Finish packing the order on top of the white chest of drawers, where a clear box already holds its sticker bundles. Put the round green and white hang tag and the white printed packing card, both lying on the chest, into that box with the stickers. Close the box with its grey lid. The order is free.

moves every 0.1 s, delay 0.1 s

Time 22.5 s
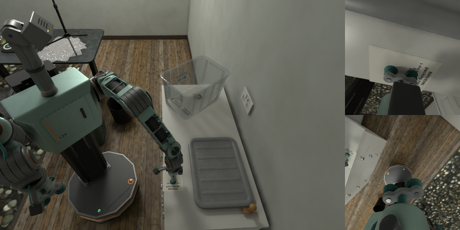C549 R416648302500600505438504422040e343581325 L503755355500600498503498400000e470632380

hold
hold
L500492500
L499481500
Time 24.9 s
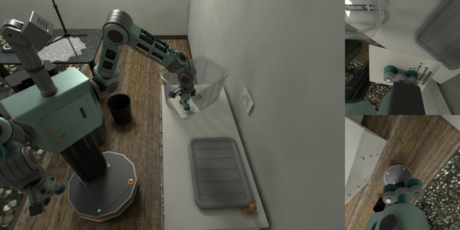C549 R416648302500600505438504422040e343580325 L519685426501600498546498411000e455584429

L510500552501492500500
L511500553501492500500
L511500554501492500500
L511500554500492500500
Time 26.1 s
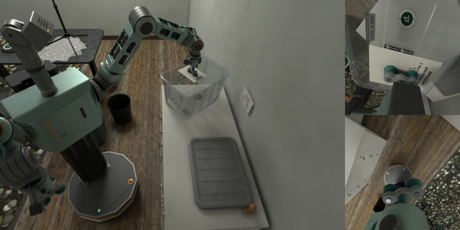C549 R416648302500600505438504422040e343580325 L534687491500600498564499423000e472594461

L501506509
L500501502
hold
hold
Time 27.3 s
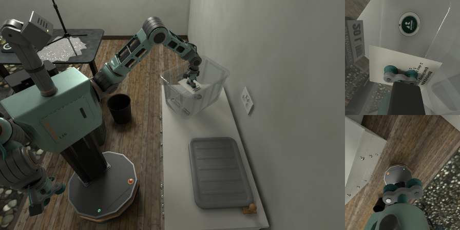C549 R416648302500600505438504422040e343580325 L534719493500600499564499423000e486608466

L500551500
L501549500
L500545500
L500540501
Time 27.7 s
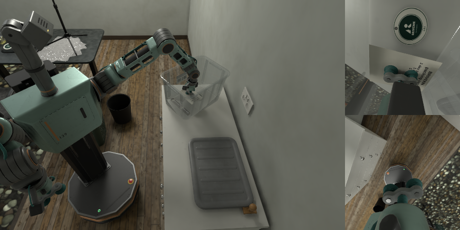C549 R416648302500600505438504422040e343580325 L535741493500600499564499423000e495623469

L500532501
L500526500500499499500
L500518499
L499512500
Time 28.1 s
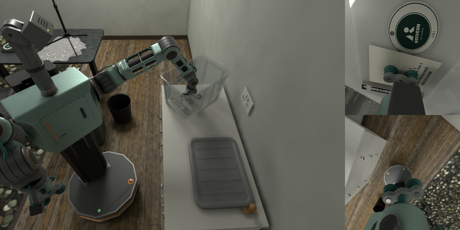C549 R416648302500600505438504422040e343580325 L535753493500600499564499423000e498630471

L499506500
hold
hold
hold
L499500500500500500530
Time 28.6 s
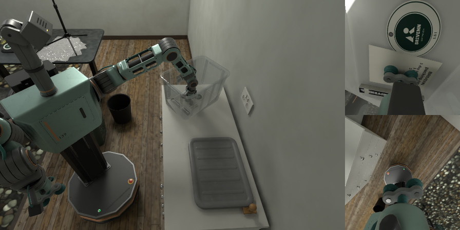C549 R416648302500600505438504422040e343580325 L535754493501600499564499423000e499632472

L499496500
L500487500
L500478500
L500468499
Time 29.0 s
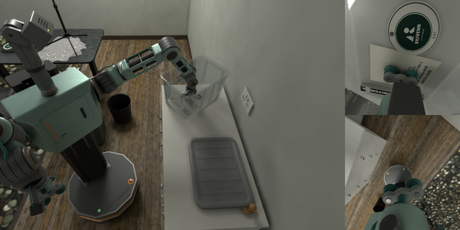C549 R417648302500600505438504422040e343580325 L535752493501600499564499423040e498630471

L499460499
L500453500
L500449500
L500447500
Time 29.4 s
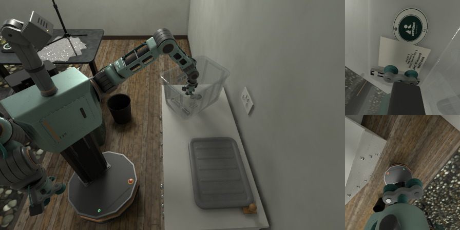C549 R416648302500600505438504422040e344580325 L535732493502600499564498423040e490614467

L500446500
L500446498500499501500
L501447494500497501500
L504450486500494501500
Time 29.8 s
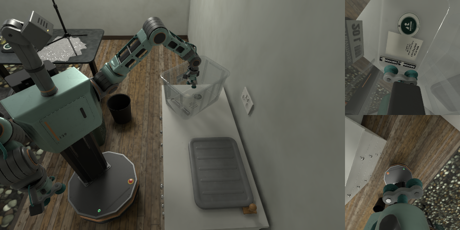C549 R416648302500600505438504422040e344580325 L535711492502600499565498424040e483604464

L507454477500492501500
L510463466500490500500
L513473458500489500500
L514484452499489501500
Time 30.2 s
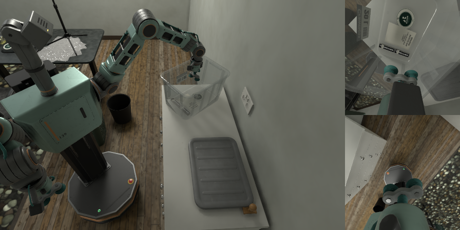C549 R416648302500600505438504422040e344580325 L539689480502600499575499434040e473593456

L514492449499489500500
L514497448500489500500
L514499447500489500500
L515500447499490500500
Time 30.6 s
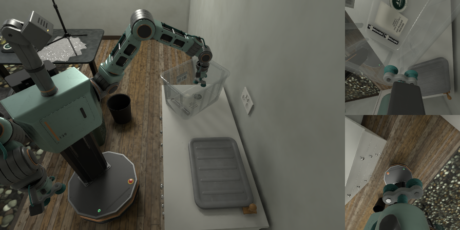C549 R416648302500600505438504422040e343580325 L545686460501600500584499445040e473593451

L515501447499490500500
L515504448500489500500
L514508449500489500500
L514512449499489499500
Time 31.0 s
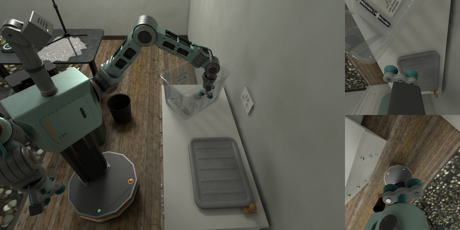C549 R416648302500600505438504422040e343580325 L552687434500600500592500462040e478597441

L514516451499489499500
L513520452500489500500
L513523453500489500500
L513526455499490499500
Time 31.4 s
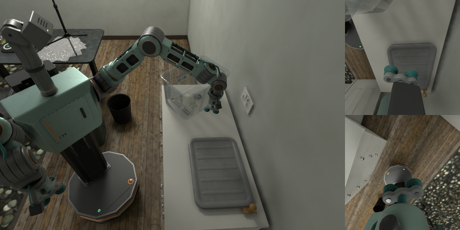C549 R416648302500600505438504422040e343580325 L559695412500600500598500478040e486606432

L513529457499490499500
L513531458500489499500
L512533459500489499500
L511535461499491499500
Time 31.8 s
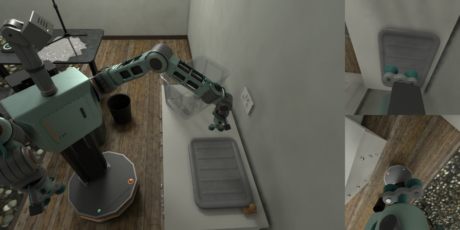C549 R416648302500600505438504422040e343580325 L565708393501600500600499495040e493621422

L510538464499493499500
L509540470500495499500
L508542476500497499500
L506539483
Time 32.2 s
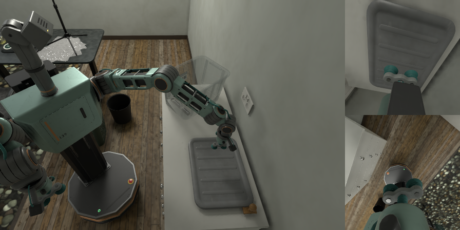C549 R416648302500600505438504422040e343580325 L569725379501600501600499505040e498639412

L503533490
L501525495
L501517499
L500509500
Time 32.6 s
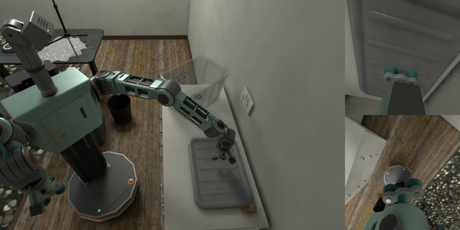C549 R417648302500600505438504422040e343580325 L571737375501600500600499506040e499648410

L500503500
hold
hold
L500508501
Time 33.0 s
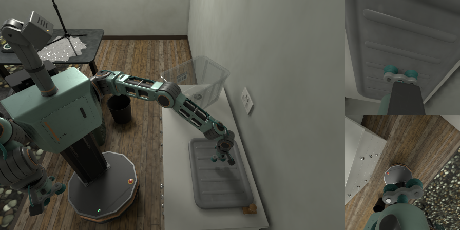C549 R416648302500600505438504422040e343580325 L571740374502600500600498505040e500650410

L500516501500500500460
L500521501
L500521500
L500517500
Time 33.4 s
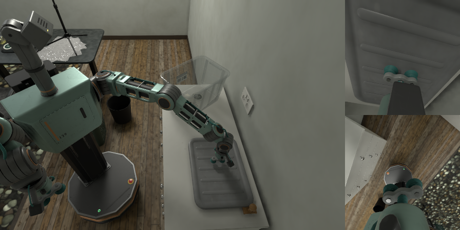C549 R416648302500600505438504422040e343580325 L571747375502600500600498505000e501657410

L500511500
L500505500
hold
hold
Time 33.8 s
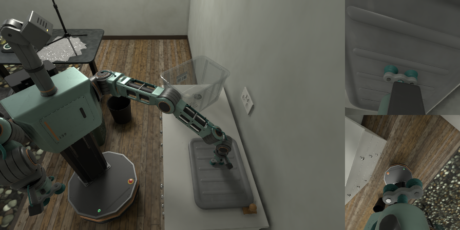C549 R416648302500600505438504422040e343580325 L571750375502600500600498505000e501660409

hold
L501494500
L501483500
L501469500
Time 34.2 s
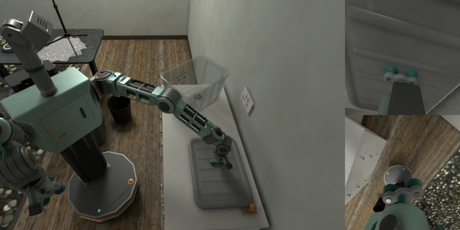C549 R416648302500600505438504422040e343580325 L571748375502600500600498505000e500656410

L499459501
L499452502
L500448504
L500447507
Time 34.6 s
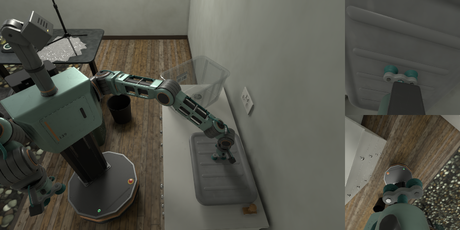C549 R416648302500600505438504422040e343580325 L571730375502600500600498505000e498642411

L499447510
L497447514
L496448517
L496449522
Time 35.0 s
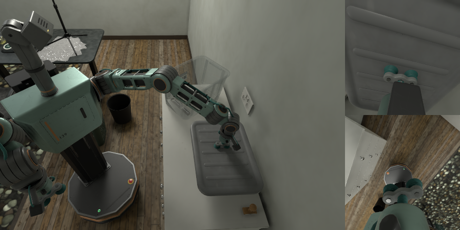C549 R417648302500600505438504422040e344580325 L570708380502600500600498505000e494626416

L496452526
L495457531
L493461538
L492469544e484471523
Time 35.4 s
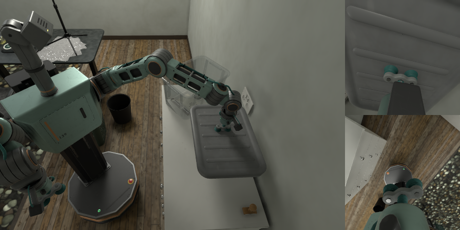C549 R416648302500600505438504422040e343580325 L568690390502600500600498505000e490615422

L491477548e484475524
L491484551e486479526
L491490553e488482526
L491494553500500501500e490485524
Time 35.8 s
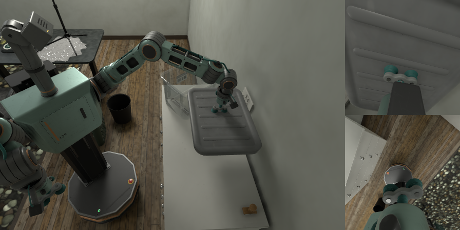C549 R416648302500600505438504422040e343581325 L564679414502600500600498505000e482602436

L491497552500502501500
L491499551500508500500
L491500551500514500500
L492500550500516500500
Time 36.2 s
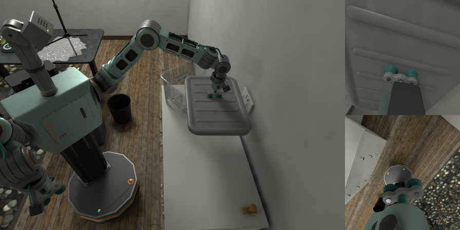C549 R416648302500600505438504422040e343580325 L561678434502600500600498499000e479598444

L492500550500517500500
L492499549501517500500
L492499548501517500500
L492499548500517500500
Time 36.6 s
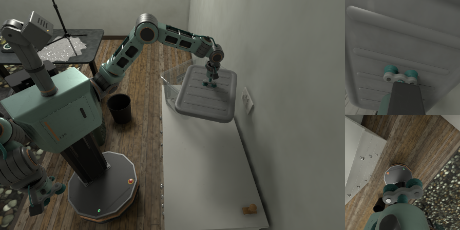C549 R416648302500600505438504422040e343580325 L555678458502600499595498468000e476596453

L492499548500517501500
L493499548500517501500
L493500548500517500500
L493501547500516500500
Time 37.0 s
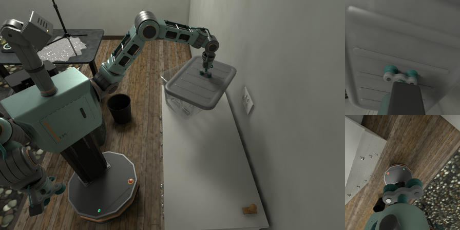C549 R416648302500600505438504422040e343580325 L551678476501600499584499446000e476597459

L493502545501515500500
L493503540501513500500
L494504533500510500500
L496505524500505500500
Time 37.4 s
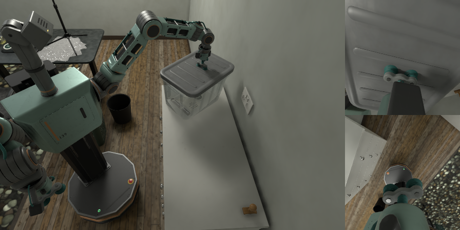C549 R416648302500600505438504422040e343580325 L547680498501600499567498425000e478600469

L498506515500502500500
L500504506
L500501501
hold
